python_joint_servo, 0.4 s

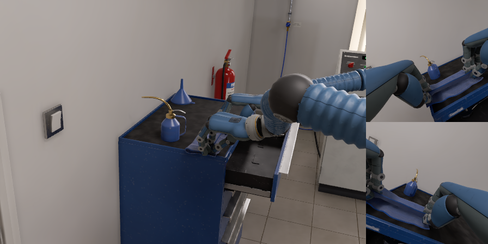R joints 51 80 115 107 26 26 -110, 749 -537 179, 45 13 -88, 89 -9 44, 0, tips 27 64 199, 36 87 201, 7 81 200, -22 81 194. L joints 100 -14 59 80 31 62 -55, 745 -317 188, 42 -25 -87, -89 7 -45, 0, tips 26 -63 198, 37 -85 201, 7 -80 198, -22 -81 194. Torso joints 333. Camera 411 1042 840, 30 -88 -37, -94 -33 4
right.servo_j([0.885, 1.404, 2.005, 1.861, 0.462, 0.447, -1.912])
right.gripper.move(0.000)
right.move_thumb(0.027, 0.064, 0.199)
right.move_index(0.036, 0.087, 0.201)
right.move_middle(0.007, 0.081, 0.200)
right.move_ring(-0.022, 0.081, 0.194)
left.servo_j([1.750, -0.241, 1.029, 1.403, 0.548, 1.082, -0.953])
left.gripper.move(0.000)
left.move_thumb(0.026, -0.063, 0.198)
left.move_index(0.037, -0.085, 0.201)
left.move_middle(0.007, -0.080, 0.198)
left.move_ring(-0.022, -0.081, 0.194)
torso.move(0.333)

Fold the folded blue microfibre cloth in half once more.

right.servo_j([0.893, 1.405, 1.996, 1.857, 0.486, 0.438, -1.934])
right.move_thumb(0.031, 0.101, 0.184)
right.move_index(0.035, 0.063, 0.192)
right.move_middle(0.008, 0.070, 0.195)
left.servo_j([1.751, -0.241, 1.030, 1.401, 0.558, 1.079, -0.962])
left.move_thumb(0.030, -0.096, 0.184)
left.move_index(0.035, -0.060, 0.191)
left.move_middle(0.008, -0.073, 0.195)
